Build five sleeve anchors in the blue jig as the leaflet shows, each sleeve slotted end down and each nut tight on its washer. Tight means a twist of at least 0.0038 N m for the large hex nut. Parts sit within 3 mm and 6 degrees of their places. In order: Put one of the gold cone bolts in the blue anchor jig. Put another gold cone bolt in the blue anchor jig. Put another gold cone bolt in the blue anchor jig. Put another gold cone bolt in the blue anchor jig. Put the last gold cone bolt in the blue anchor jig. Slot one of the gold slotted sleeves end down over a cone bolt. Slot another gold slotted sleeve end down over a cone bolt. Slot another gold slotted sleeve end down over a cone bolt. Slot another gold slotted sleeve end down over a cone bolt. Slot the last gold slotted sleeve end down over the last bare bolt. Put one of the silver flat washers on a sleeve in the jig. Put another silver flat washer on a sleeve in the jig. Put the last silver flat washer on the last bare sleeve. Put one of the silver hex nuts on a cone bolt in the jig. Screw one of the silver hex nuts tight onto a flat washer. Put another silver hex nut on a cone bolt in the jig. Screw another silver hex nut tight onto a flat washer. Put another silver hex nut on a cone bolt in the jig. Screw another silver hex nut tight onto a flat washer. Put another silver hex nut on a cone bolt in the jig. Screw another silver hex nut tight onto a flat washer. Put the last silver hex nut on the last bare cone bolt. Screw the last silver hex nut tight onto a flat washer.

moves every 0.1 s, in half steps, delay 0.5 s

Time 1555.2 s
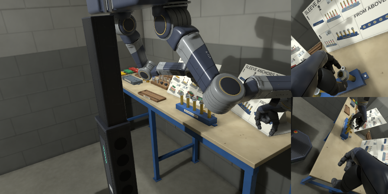C521 R611613433500600500465500594023t516520624i515573625m507543574r490541566l479539560e550555390 L581617518500600500424500435020t515478624i515429625m506457573r490459565l479461559e501572553

Lt500494500
Lt500494500i500505500
Lt500495500i500505500
L496498501t500495500i500505500
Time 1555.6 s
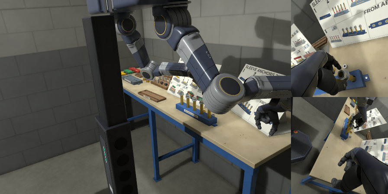C521 R611612433500600500465500594023t516520624i515573625m507543574r490541566l479539560e550555390 L580617519500600500427500431020t515478624i515429625m506456574r490460566l479461560e501573552

Lt500500499i500503500
Lt500496499i501504499r500500499l501500499
Lt501491497i502508497m500500497r500500497l501500497
Lt501487497i502511497
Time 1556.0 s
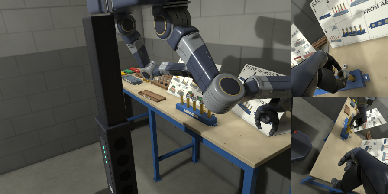C521 R611613432500600500465500594023t516520624i515573625m507543574r490541566l479539560e550555390 L581617519500600500427500432013t515473625i515433625m506457574r490460566l478461560e501572552

Lt501488497m500500497r500500497l501500497
L496500501500514500500i501510497m500500497r500500497l501500497e494498512
L496500501500534500500m500500497
L496500501500550500500m500500497r500500497l500500498
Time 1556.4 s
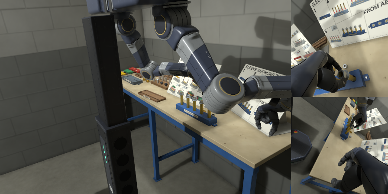C521 R611612433500600500465500594023t516520624i515573625m507543574r490541566l479539560e550555390 L580617519500600500427500432011t515472624i515435626m506457574r490460566l479461560e501573552

L498500500500564500500m500500497l500500498e458504532
L498500500500576500500m500500497r500499497l500500498
L496500501498582500500e472484556
L496500501498584500500m500500497r500499498l500499498
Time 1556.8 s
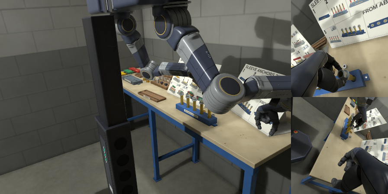C521 R611612432500600500465500594023t516520624i515573625m507543574r490541566l479539560e550555390 L580617519499600500424500435009t515470624i516436625m506456570r490460562l480461556e501572553

L496500501500586500500
L496502501500586500500e535434580
L496502501498584500500m500499499r500499499l500499499
L497500503499580502500
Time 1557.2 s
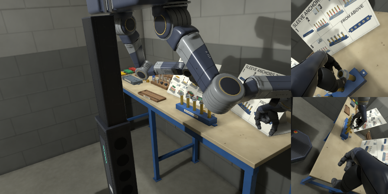C521 R610612433500600500465500594023t516520624i515573625m507543574r490541566l479539560e550555390 L580617519499600501403500477009t515470624i515436625m507456566r490460559l479461553e492573560

L497500503499578502500
L499502502499580502500r499499499l500499500
L498502500498584500500
L496502499498588500500
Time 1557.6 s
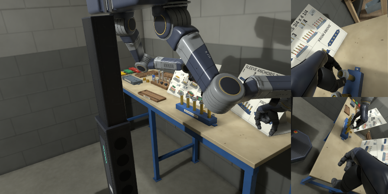C521 R611612433500600500465500594023t516520624i515573625m507543574r490541566l479539560e550555390 L580617518500600501412499548009t515470624i515436625m507456563r490459557l479460552e497559580

L496500499499588502500
L496500499500586502500
L496502499500584502500
L496500499500580502500e575468433
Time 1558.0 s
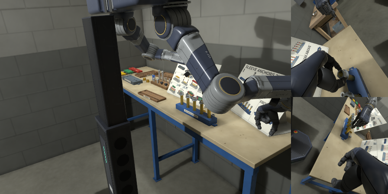C521 R611612433500600500465500594023t516520624i515573625m507543574r490541566l479539560e550555390 L580617519499600501449499586009t515470624i515436625m507455563r490458556l478459551e506550583

L496500499500570502500
L496500499500560502500
L494500499500550502500
L494500499500536500500t501494499i501506499
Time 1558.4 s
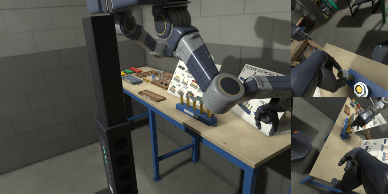C521 R611612432500600500465501594023t516520624i515573625m507543574r490541566l479539560e550555390 L580617519500600501512499599009t515470624i515436625m507455563r489457556l478458551e519547574

Lt500499500i500501500
Lt500501500i500499500
Lt500503500i500498500
Lt500504500i500496500
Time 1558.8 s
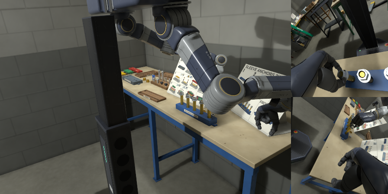C521 R611613432500600500465500594023t516520624i515573625m507543574r490541566l479539560e550555390 L580617519500600500561500579009t515470624i515436625m507455563r489457556l478458551e532541561

Lt500508500i500493500m500501502r500501502l500501501
Lt500508500i500492500m500501506r500500504l500502504
Lm500502507r500501504l501503504
Lm500501507r500502507l501501505
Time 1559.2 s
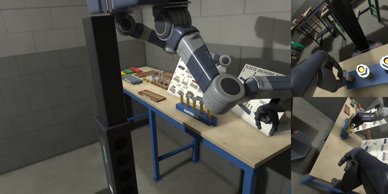C521 R611612432500600500465500594023t516520624i515573625m507543574r490541566l479539560e550555390 L580618519500600500573500569011t515471624i515435625m507455563r489457556l478458551e535540557

Lm500500505
L496498501500488500500m500499504r500501504l500500503
L496498501500464500500r500500502
L497498503500438500500l500500502e461516561
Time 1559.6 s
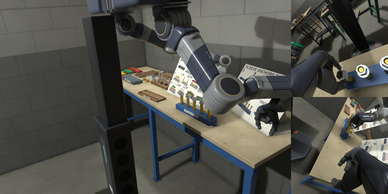C521 R611612433500600500465500594023t516520624i515573625m507543574r490541566l479539560e550555390 L580618519500600500573500569021t515478624i515428625m507456565r490458558l478459552e535540556

L497498503500420500500
L495498503500412500500l501500501
L496498501500408498500e421528568
L496498499500406498500
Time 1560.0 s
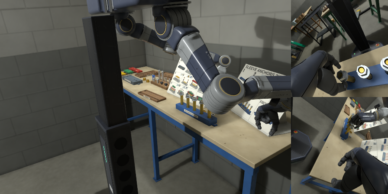C521 R611613432500600500465500594023t516520624i515573625m507543574r490541566l479539560e550555390 L580618518500600500567500574025t515481624i515425625m507457573r490460565l478461558e532542560

L496498501502408500500
L498498499500410500500e434528524
L498498499500416498500e440536508
L498498499500422498500
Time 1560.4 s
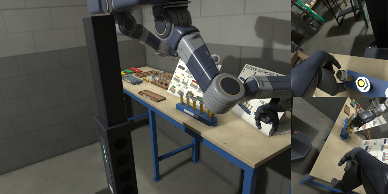C521 R611612433500600500465500594023t516520624i515573625m507543574r490541566l479539560e550555390 L580618519499600501521499598025t515481624i515425625m507456574r490460566l478461559e522546572

L498500500500422500500
L498500500500418500500
L498500500502414500500
L499500502502408500500
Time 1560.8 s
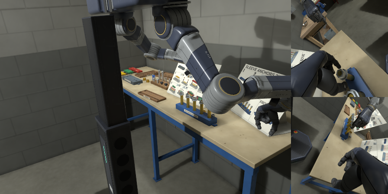C521 R611612432500600500465500594023t516520624i515573625m507543574r490541566l479539560e550555390 L580618519499600501452499588025t515481624i515425625m507456574r490460566l479461559e506552582

L499500502502402500500
L497502503502400500500e517532422
L495504503502406501500t501496500i500504500
L497504505502416501500
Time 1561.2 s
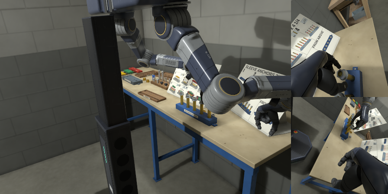C521 R611612433500600500465500594023t516520624i515573625m507543574r490541566l479539560e550555390 L580617518499600500411499545025t515481624i515425625m507456574r490460566l479461559e495562578

L497502503502432501500t500499500i499500500
L496500501502462501500t500498500i500501500
Lt500494499i500506499m500500499r500500499l500500499
Lt500499500i500501500m499500500r501500500l500500501
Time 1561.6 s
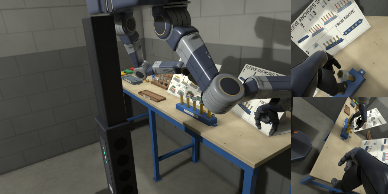C521 R610612432500600500465500594023t516520624i515573625m507543574r490541566l479539560e550555390 L580617518500600499403500474025t515481624i515425625m507456574r490460566l479461559e492574560

Ll500500501
Lt500497501i500503501r500500501
Lt500496500i500504500
Lt500495500i500505500
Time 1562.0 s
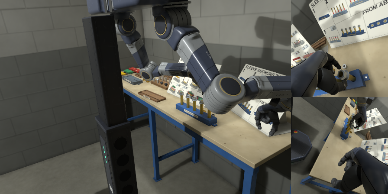C521 R611613433500600500465500594023t516520624i515573625m507543574r490541566l479539560e550555390 L580617519500600500427500432021t515478624i515428625m507456574r490460566l479461559e501573552

Lt500494500i500506500l500500499
hold
Lt500499500i500502500
Lt500495498i500505498r500500499
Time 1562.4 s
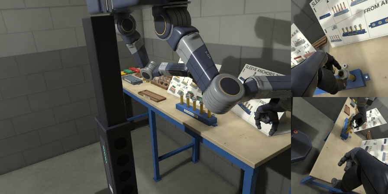C521 R610612433500600500465500594023t516520624i515573625m507543574r490541566l479539560e550555390 L580617519499600500427500431018t515476624i515430625m506456574r491460566l479461560e501573552

Lt500491497i501510497m500500497r500500497l500500497
L496500501500506500500t501488496i502512496l501500497
L496500501500524500500m500500497r500500497e485500516
L496500501500542498500t501488497i502512497m500500497r500500497l501499498
